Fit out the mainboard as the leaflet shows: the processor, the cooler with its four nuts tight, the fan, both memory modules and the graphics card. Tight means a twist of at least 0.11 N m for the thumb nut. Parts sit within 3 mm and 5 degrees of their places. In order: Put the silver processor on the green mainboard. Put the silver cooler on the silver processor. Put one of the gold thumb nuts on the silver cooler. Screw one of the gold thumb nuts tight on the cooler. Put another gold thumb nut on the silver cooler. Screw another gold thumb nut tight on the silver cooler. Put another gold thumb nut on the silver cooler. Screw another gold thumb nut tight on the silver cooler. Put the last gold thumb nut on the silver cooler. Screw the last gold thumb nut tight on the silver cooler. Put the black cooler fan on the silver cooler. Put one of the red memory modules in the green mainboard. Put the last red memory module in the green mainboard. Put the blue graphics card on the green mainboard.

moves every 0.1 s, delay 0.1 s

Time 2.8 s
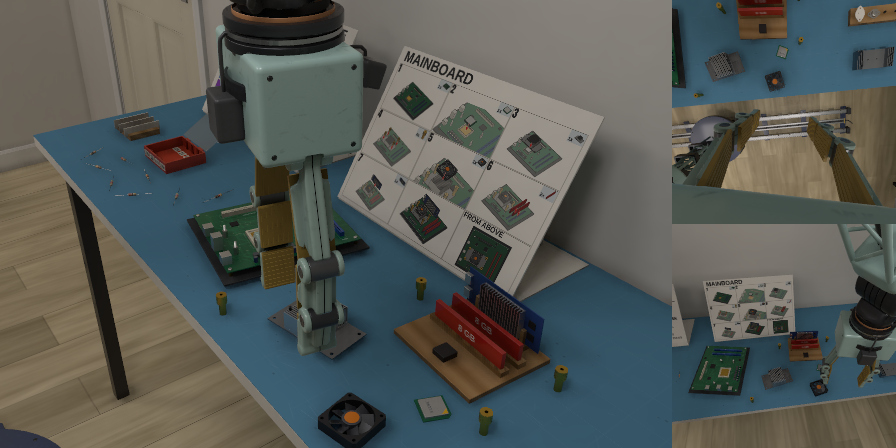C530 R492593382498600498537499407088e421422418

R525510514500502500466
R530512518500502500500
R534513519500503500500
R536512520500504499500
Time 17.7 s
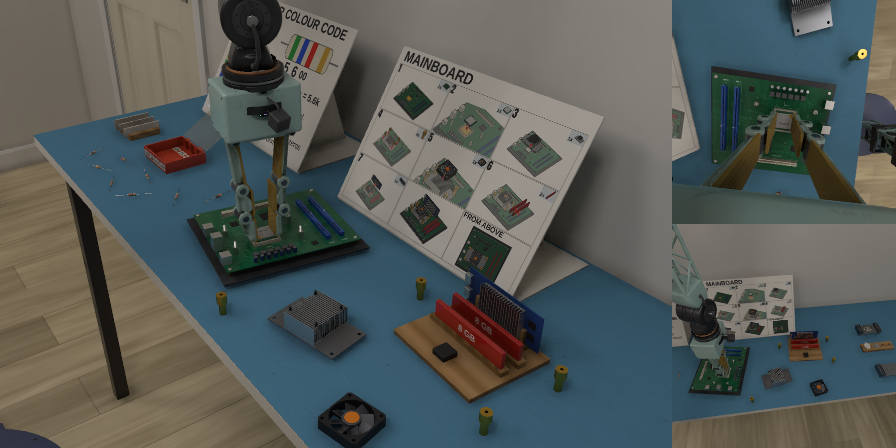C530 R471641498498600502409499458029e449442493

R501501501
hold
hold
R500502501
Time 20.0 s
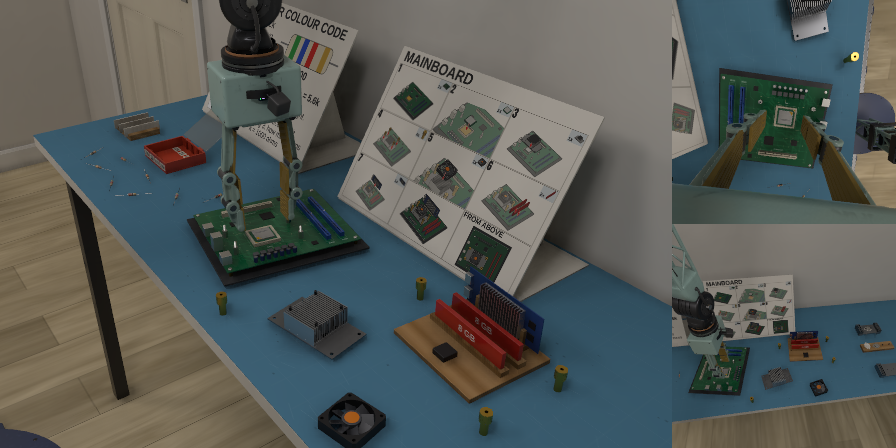C530 R471633498498600502409500458078e445437493

R506474486500495501500
R510482476500494501500
R513492469500494501500
R514498466500494500500
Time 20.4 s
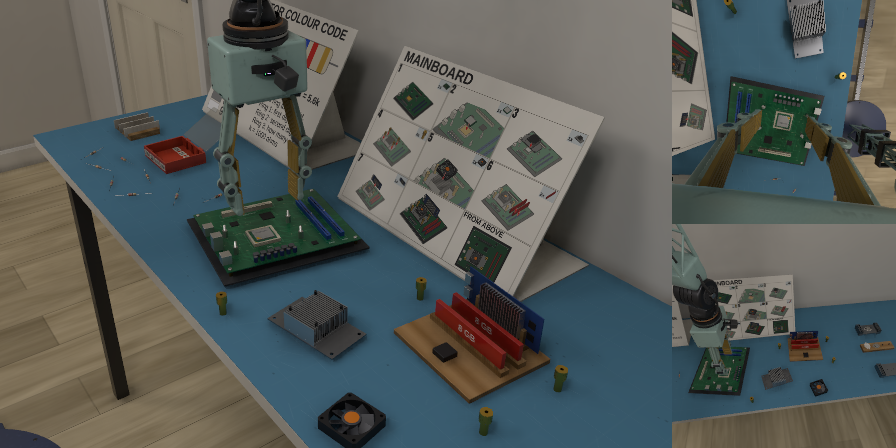C530 R474624491498600502413500451088e439429487

R514501466499494500500
R514501467499494500500
R513500468499493500500
R512499467499493500500
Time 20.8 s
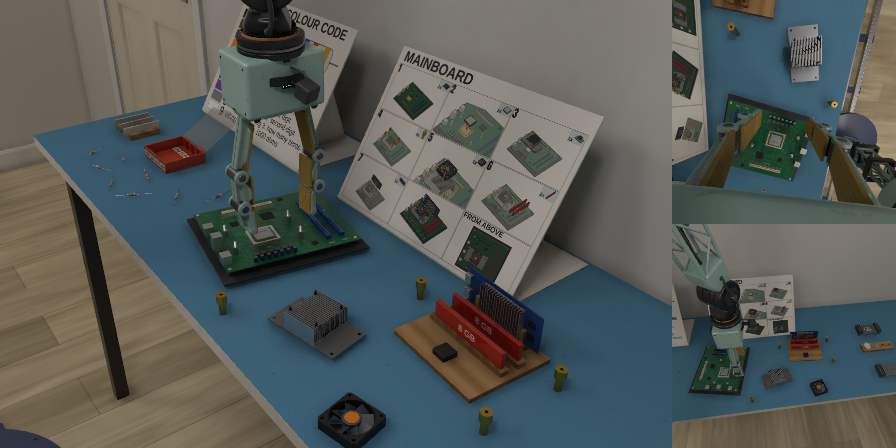C530 R480624477497600503417499444088e441430476

R513499466499494499500
R513499466499494499500
R514500466499494499500
R515500468499494500500
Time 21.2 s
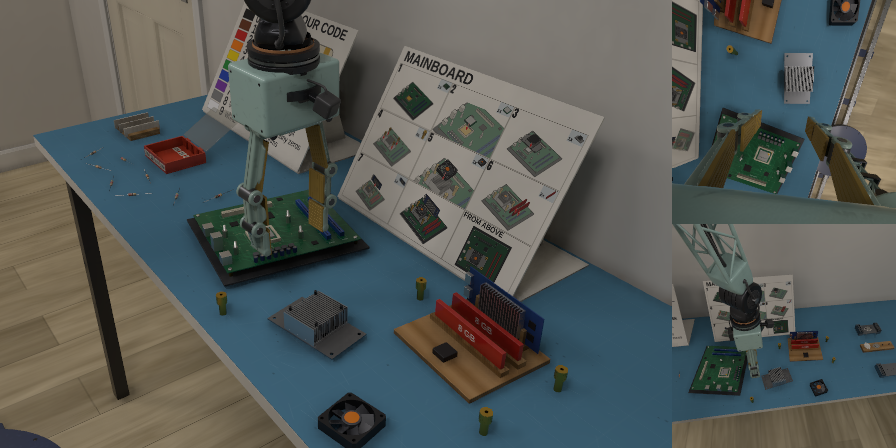C530 R485623463497600503423500436088e442431466

R515502468499494500500
R513506468499494500500
R512514472499495499500
R511523477498496499500
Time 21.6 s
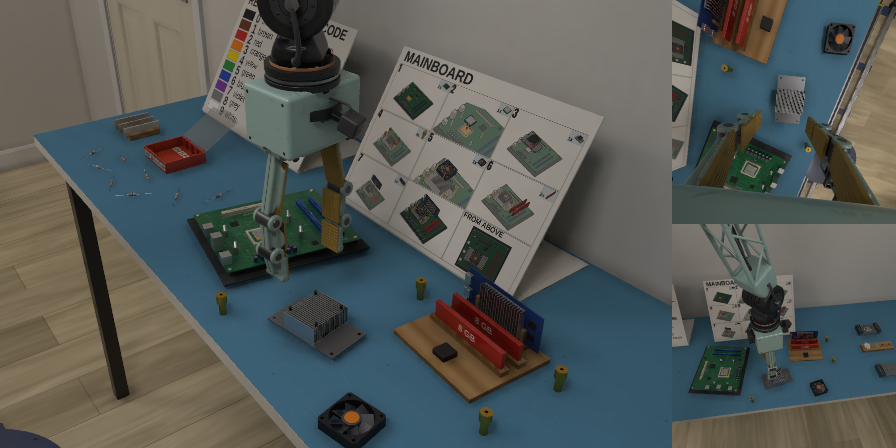C530 R491625450497600503429500429088e444434456

R506531486
R502534493
R500531498
R500525500
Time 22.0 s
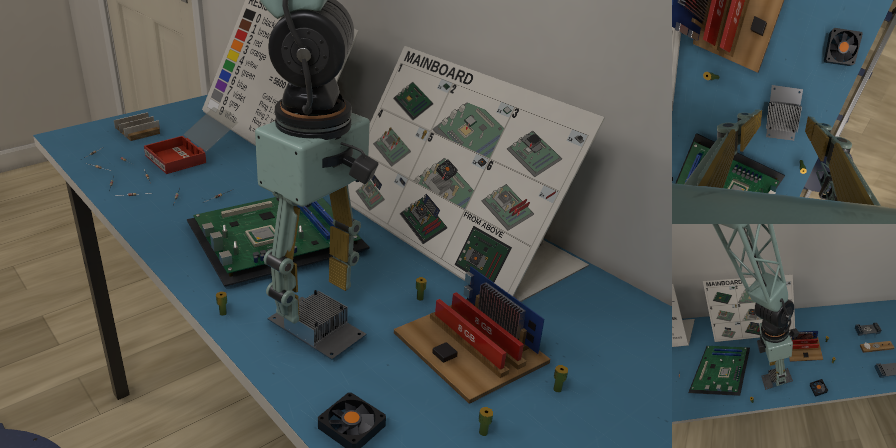C530 R493637444496600502431499427088e451443451

R500518501
R500511501500500499500
R500505501
hold
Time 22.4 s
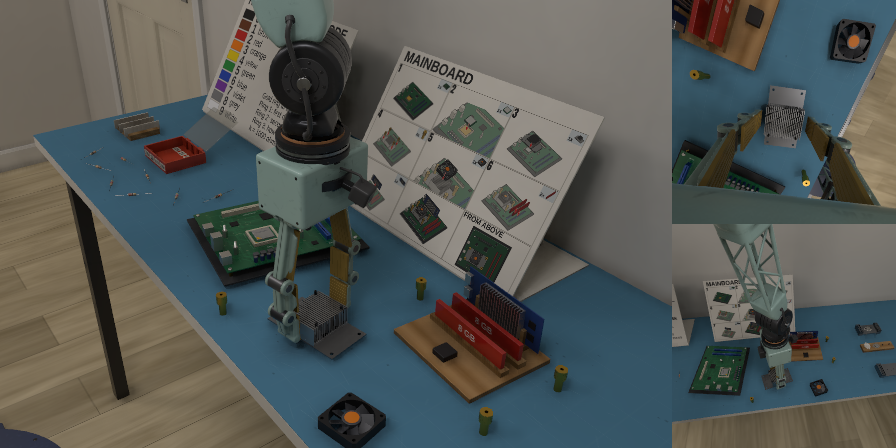C530 R493644444497600501431499427088e456450450

hold
hold
R501500500500500500472
hold
hold
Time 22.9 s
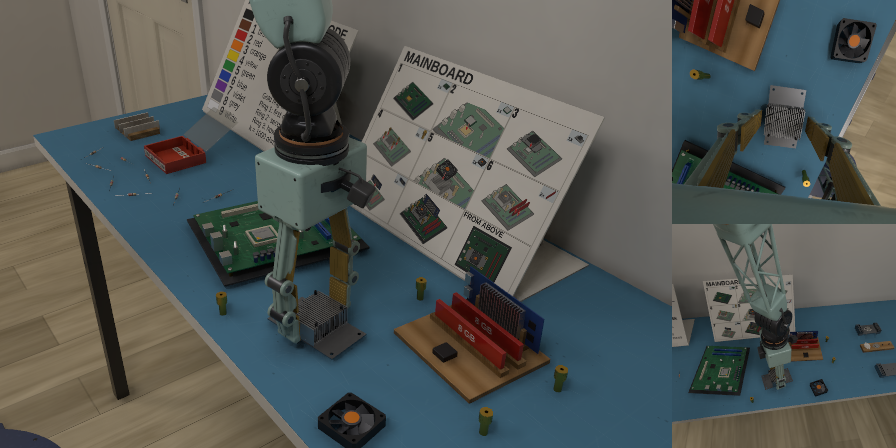C530 R493644445497600501431499427088e456450450

hold
hold
hold
hold
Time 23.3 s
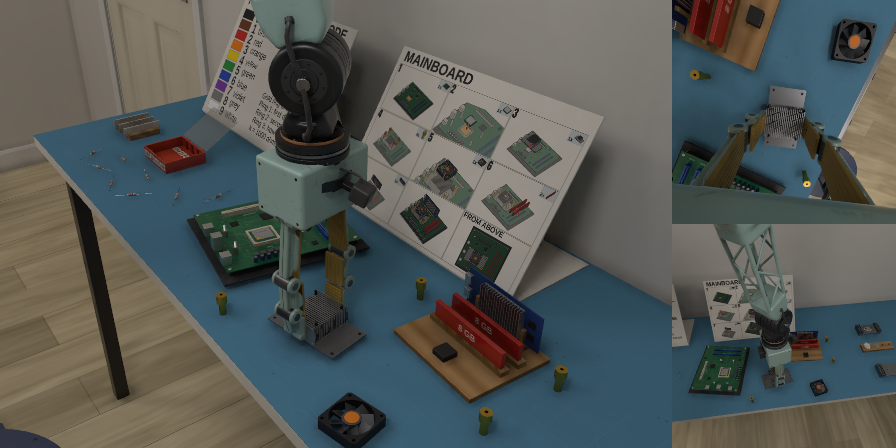C530 R493644445497600501431499427067e456450450

hold
R500497500500500500490
R500493500
R500487500
R500483499
R500478500500499500500
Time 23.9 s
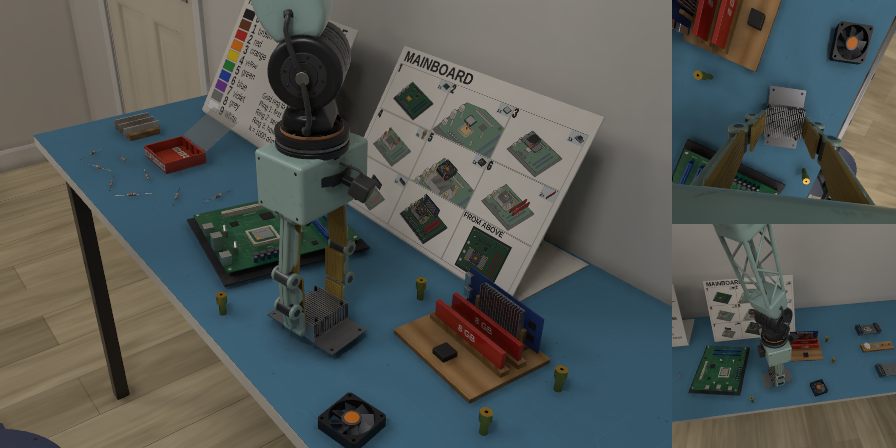C530 R493642445498600501431499427067e454448451

R500474500500497500500
R500472502500492500500
R499474504500487501500
R496478510500484501500
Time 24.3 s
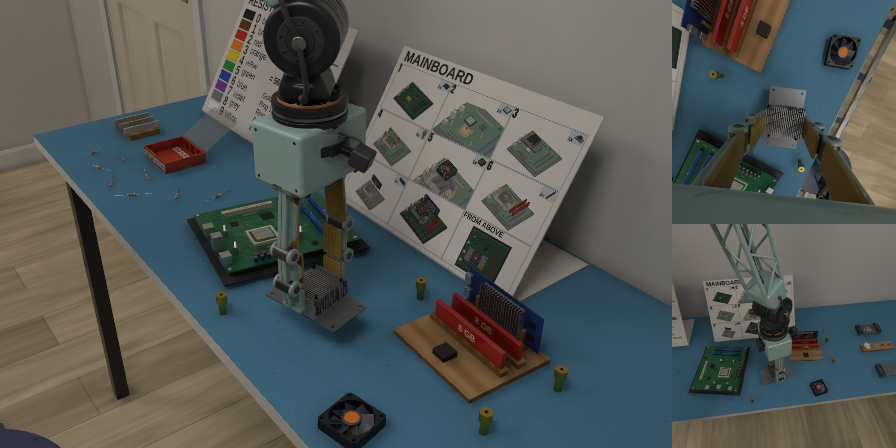C530 R493632445498600501435500424067e448440451

R493481515500484501500
R490487519500484500500
R489493522500484500500
R489498524500484501500
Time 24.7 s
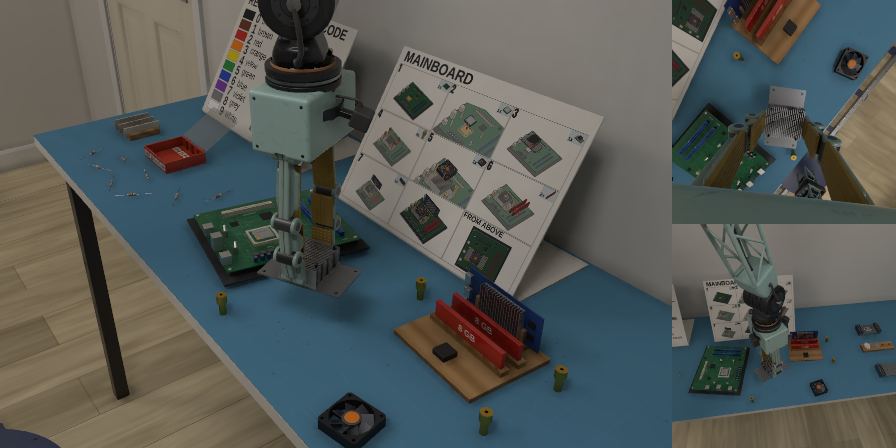C530 R491624450498600500455499411067e443433456

R488500525500484501500
R489501526501484501500
R489500526501484501500
R490499525501484501500
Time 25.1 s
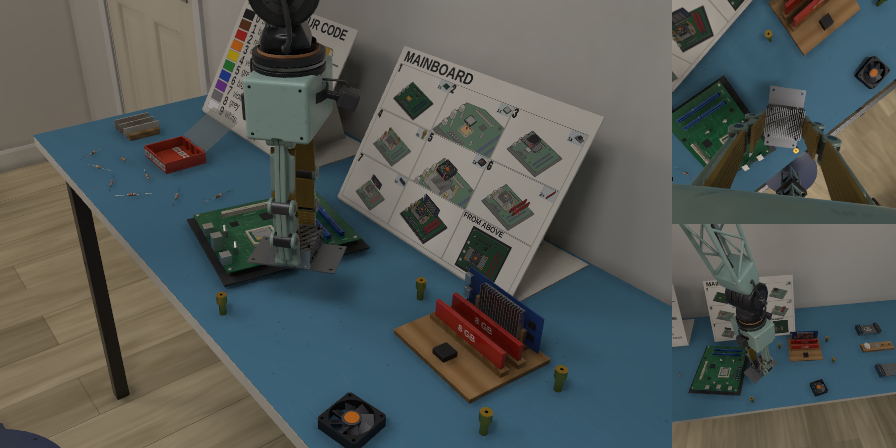C530 R486624460497600499477499403067e442431464

R491499523501485500500
R490499522501485500500
R490499522501484500500
R490499524501484501500
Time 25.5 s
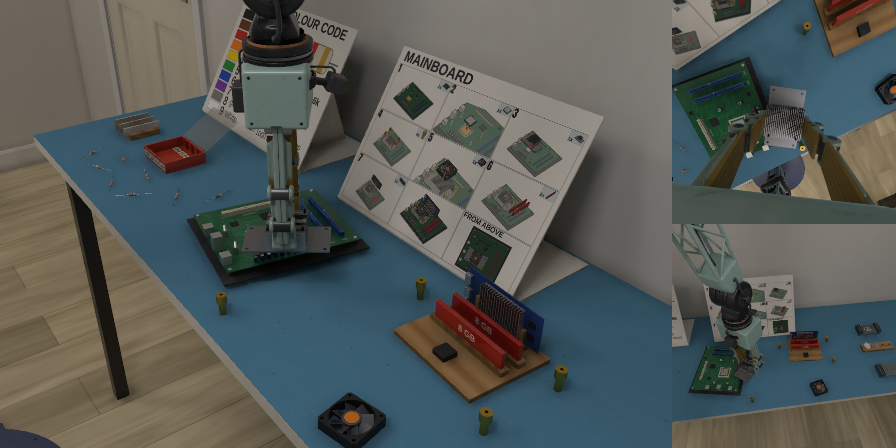C530 R482624470498600499500499400067e441430471

R490499525500484501500
R490500525500484501500
R490499524501484500500
R490499524501484500500
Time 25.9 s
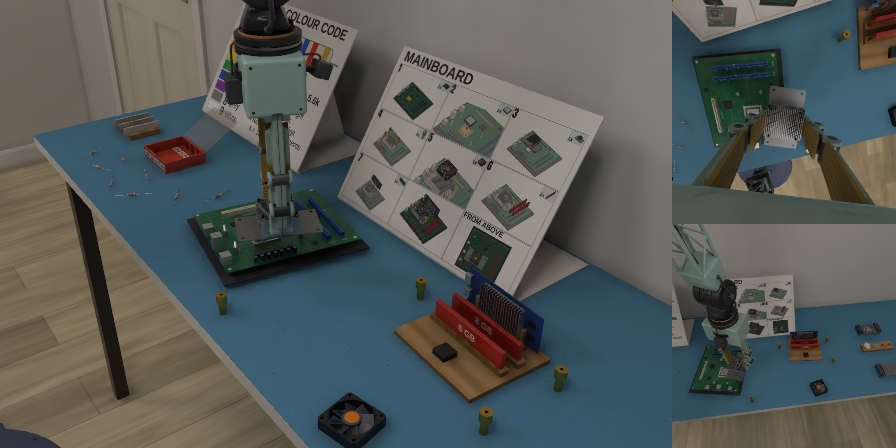C530 R479624480497600498523498403067e440429479

R489498525501486500500
R488499525501491501500
R489501523
R491507520
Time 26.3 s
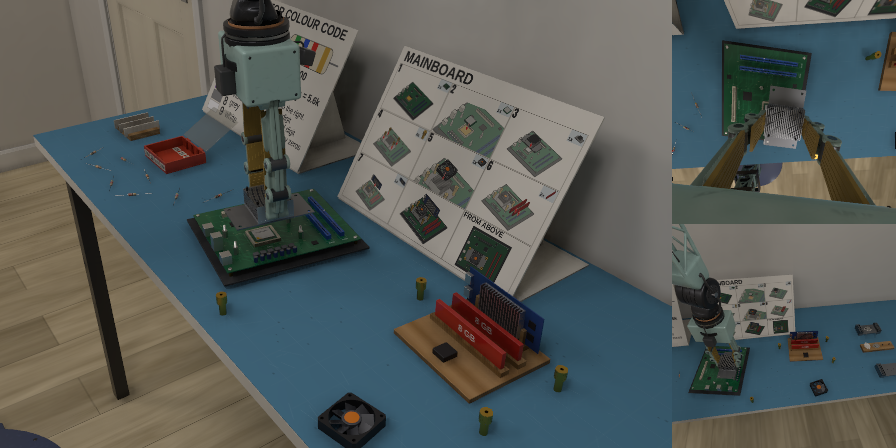C530 R474623490498600498542498409067e438428487

R493513516
R495518509
R498517503
R500513499
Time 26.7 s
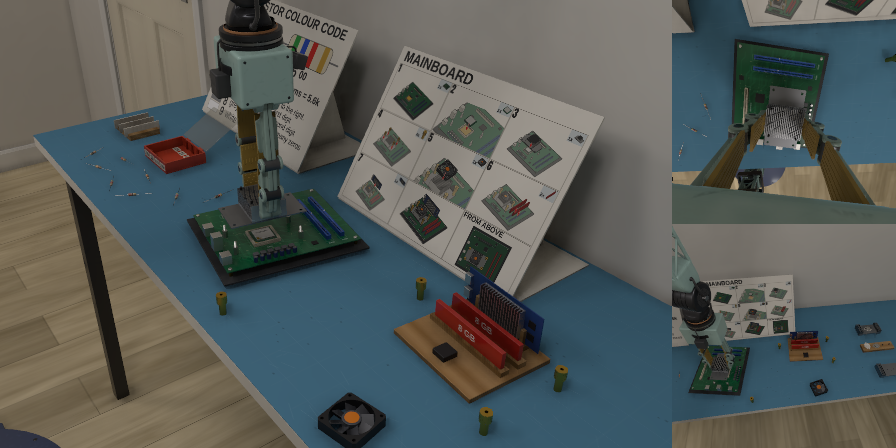C530 R471628497497600498542499409067e441432492

R501508499
hold
hold
hold
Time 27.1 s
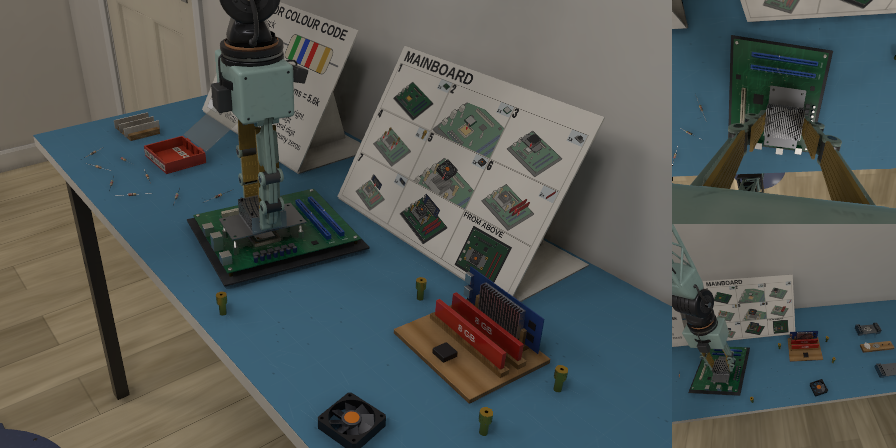C530 R471633497497600499542500409067e444435492

hold
R500500500
hold
R500501499
hold
R500501500
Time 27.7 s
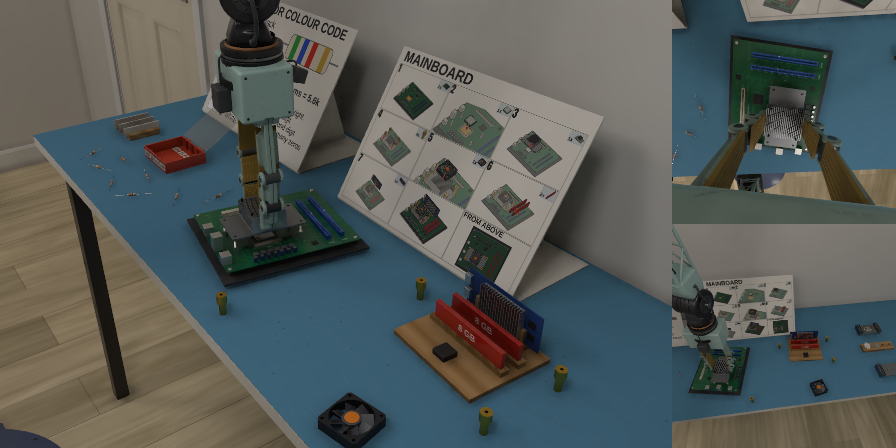C530 R471633497497600498542500409067e444435492

R500502500
R500503500
R500503499
R500502500
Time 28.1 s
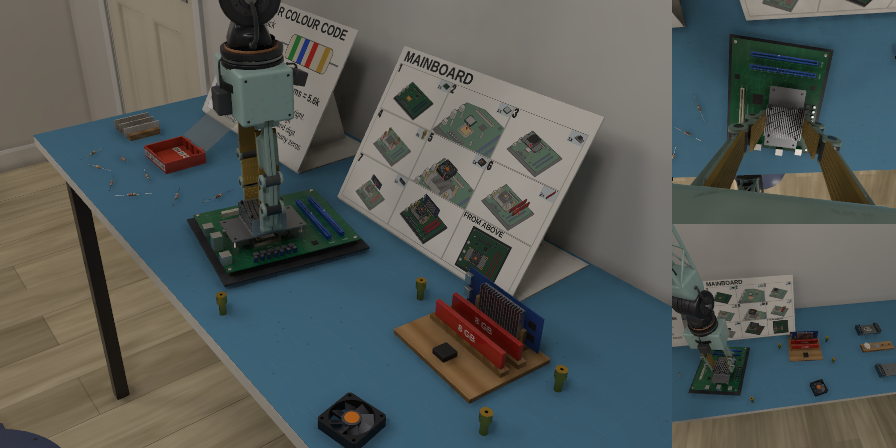C530 R471634497497600498542500409067e444436492

R501503500
R501503500
R500502500
R500501500
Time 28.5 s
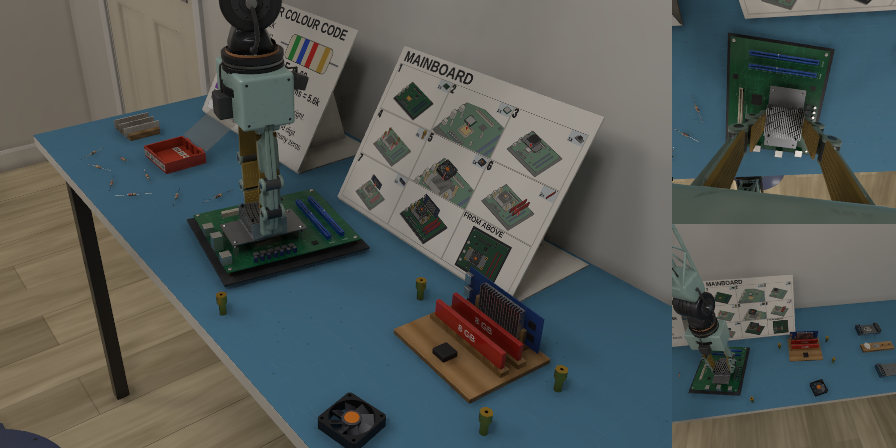C530 R471635497497600498542500409067e446437492

R500501500
R500502500
R500502500
R500503501
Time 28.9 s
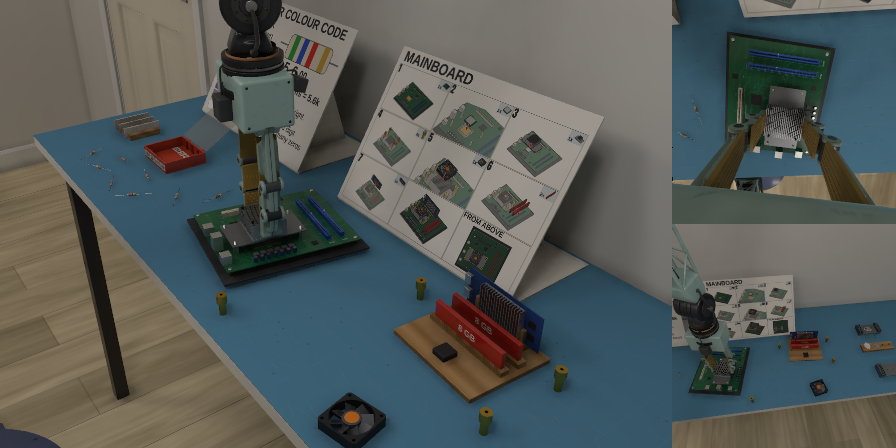C530 R471636497497600498542500409067e446438493

R500503501
R500503501
hold
R500500500500500500500
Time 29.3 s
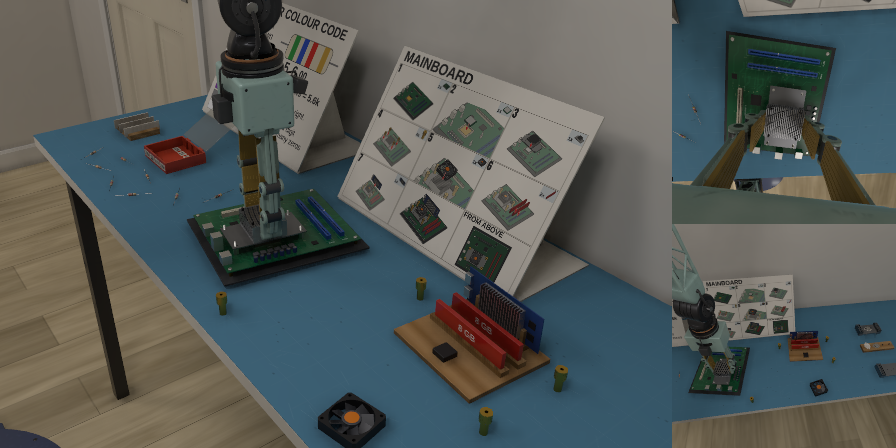C530 R471637497498600498542499409067e447439493

hold
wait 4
R500500501500500500515
hold
hold
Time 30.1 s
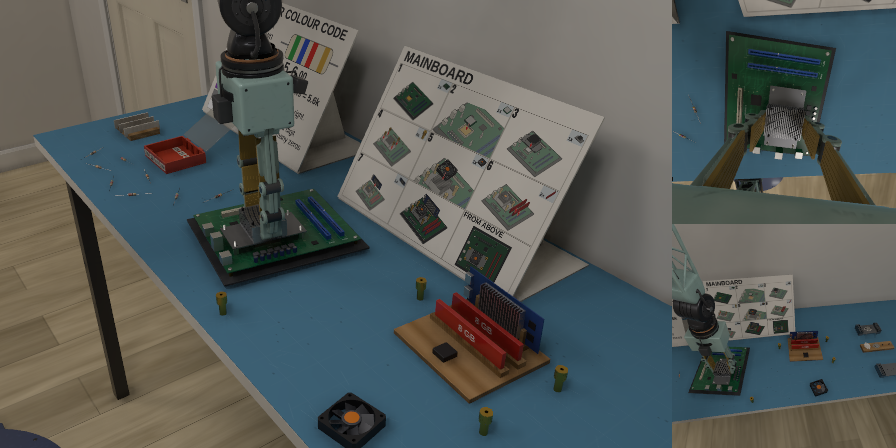C530 R471637497498600498542499409069e446439493

hold
hold
hold
R500497499
R501493499
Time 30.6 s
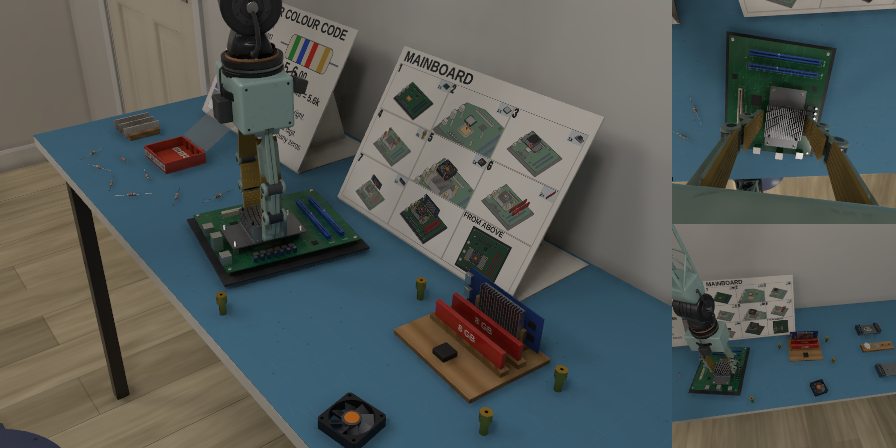C530 R471637497498600498542499409082e446439493

R500486500
R500480500
R499476498500498500500
R498475493500496500500
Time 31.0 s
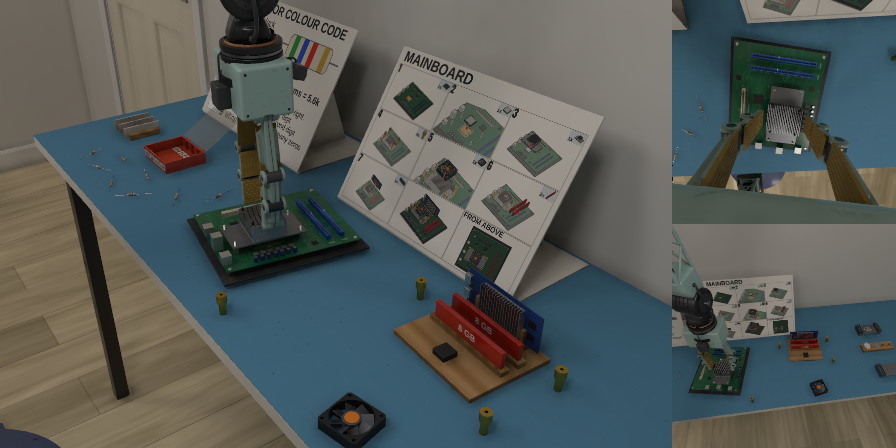C530 R471630497498600498542499409082e443434492

R496481485500492500500
R495489478500490501500
R495497477500489501500
R495499480500491501500
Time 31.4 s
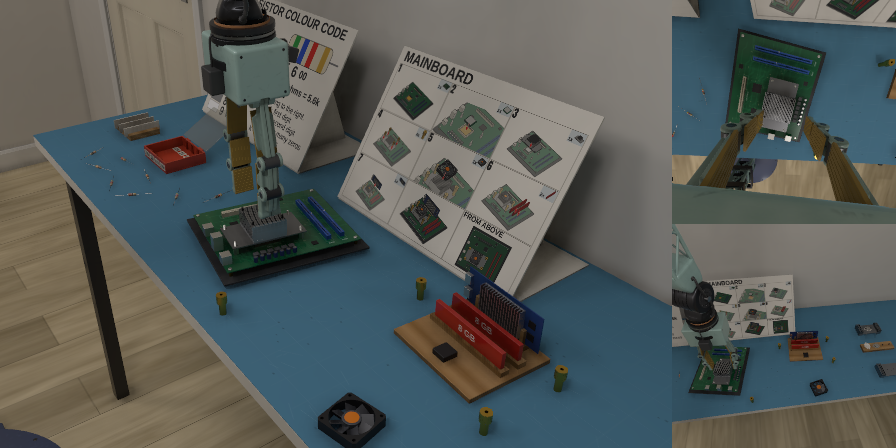C530 R470623490498600498553499415082e437427487

R495500485499493500500
R497500489499496500500
R499501495
R500500498
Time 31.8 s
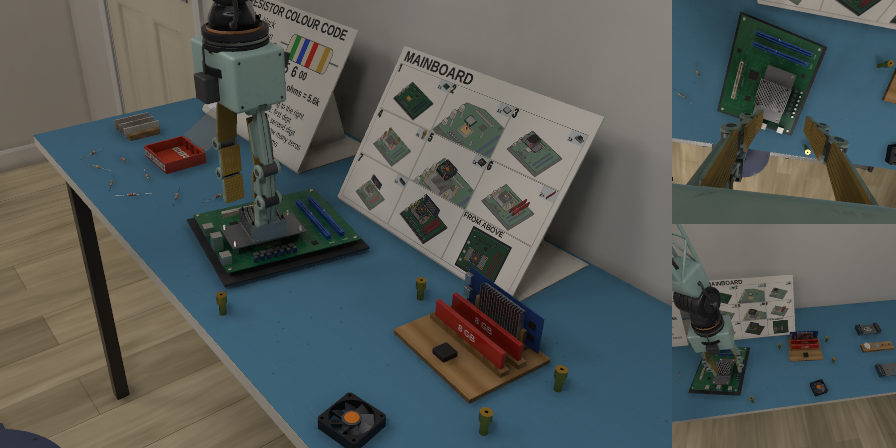C530 R468623484498600498560499420082e437427482

hold
hold
R499500497500498500460
R498500493500497500460
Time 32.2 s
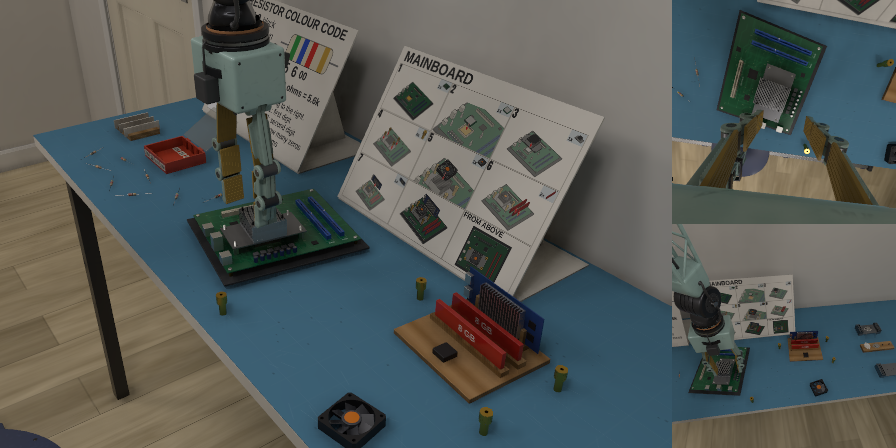C530 R468623484498600498560499420082e437427482

R497500487500494500460
R496501483500492500460
R494501478500489500464
R492501475500488500500
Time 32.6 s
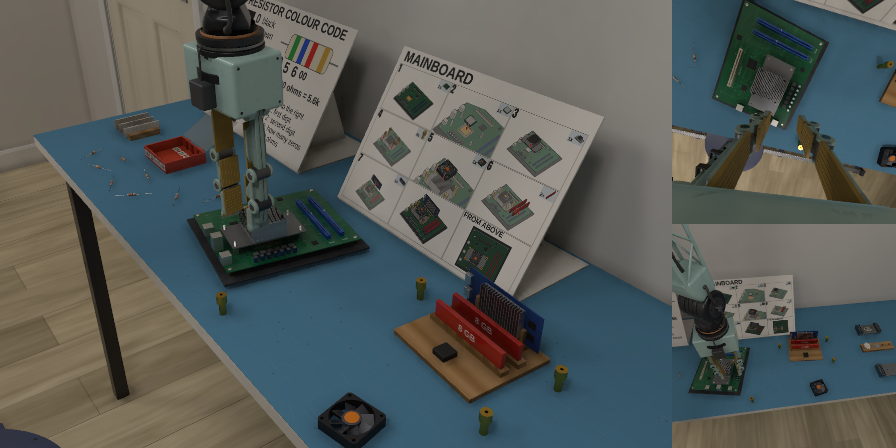C530 R467624478499600498568499426046e437426478

R491501472500487500500
R492501472499487500500
R493501471499487500500
R492501471499486501500
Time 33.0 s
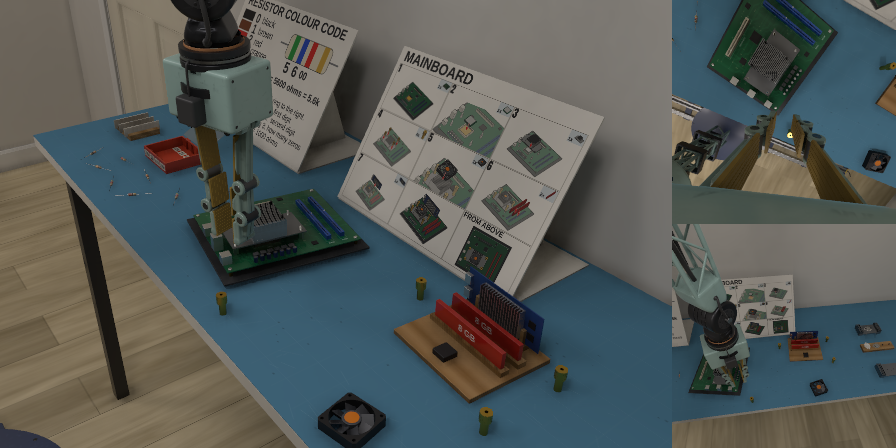C530 R464624467499600498581499441031e437426469

R492504472499486501500
R492508475499487500500
R494515481499488500500
R497520488499489500500
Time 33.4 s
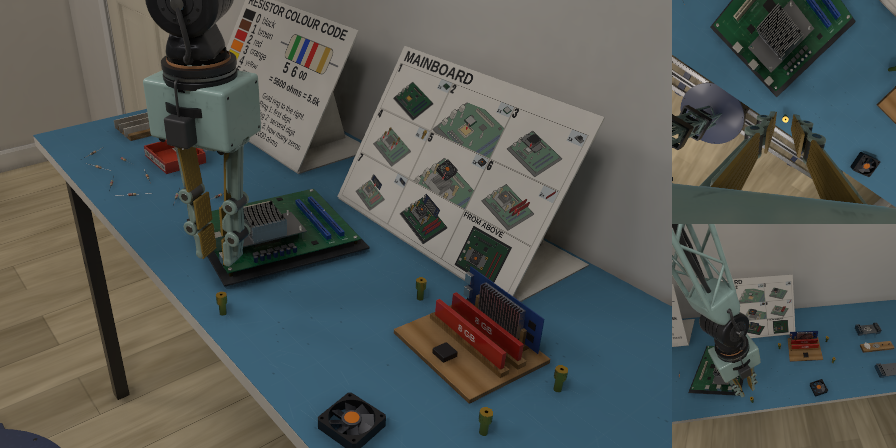C530 R461626456500600498591499458032e438427459

R500523495499493500500
R501520499500497500500
R501515500
R502510500
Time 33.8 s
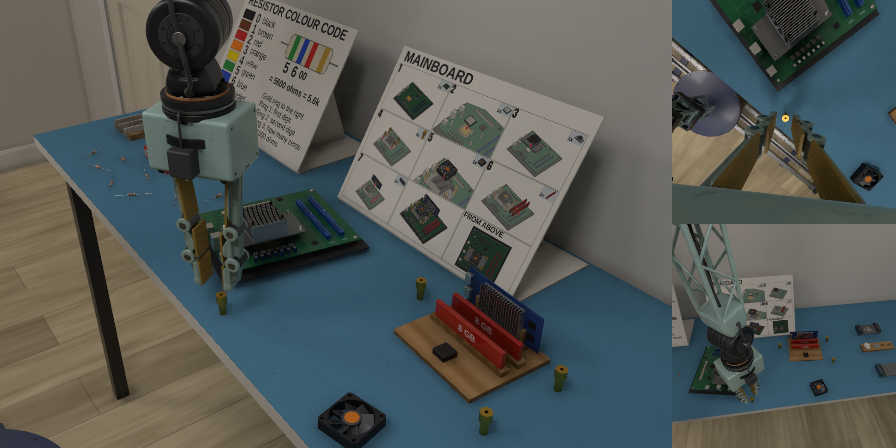C530 R460635454499600497594500466031e445435456

hold
hold
hold
R500501500
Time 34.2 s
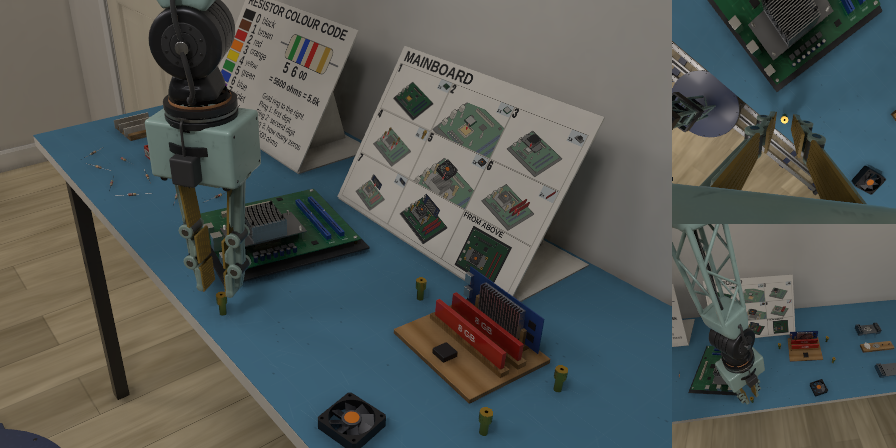C530 R461637454500600497594499466031e447437456

R501503499
R501506499
R501508499
R500509500
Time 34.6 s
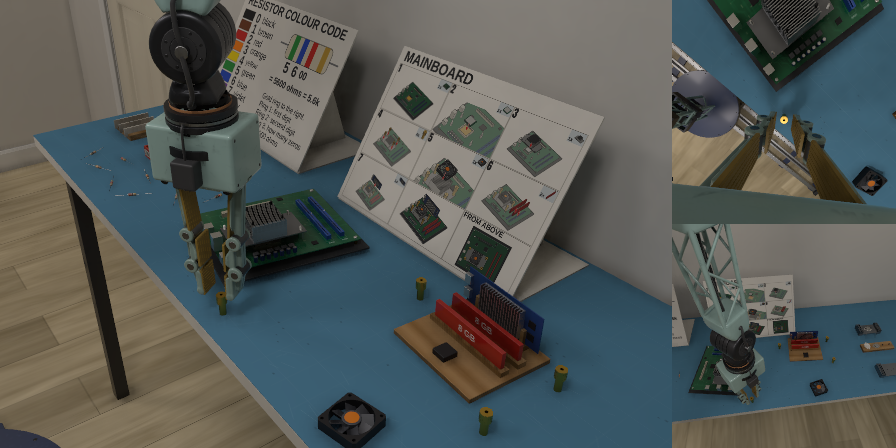C530 R461639454500600497594499466031e448438456

R500508501
R500506500
R500505500
hold
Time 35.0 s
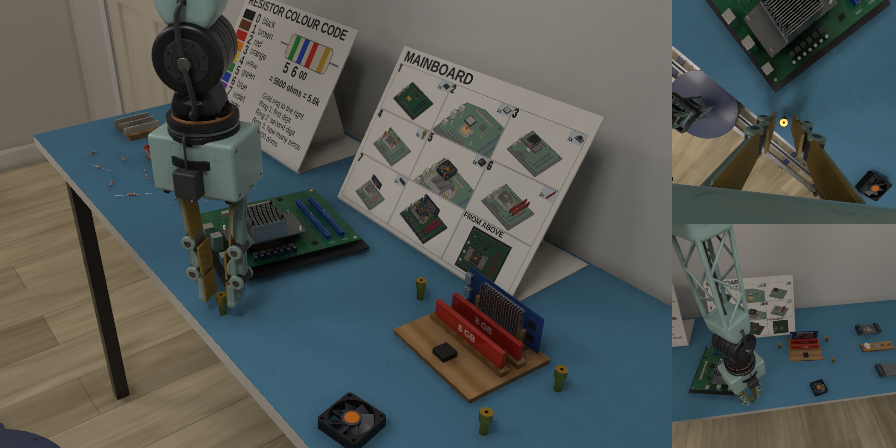C530 R461642454500600497594499466031e450441456

R500501500
hold
hold
R500500500500500500480
hold
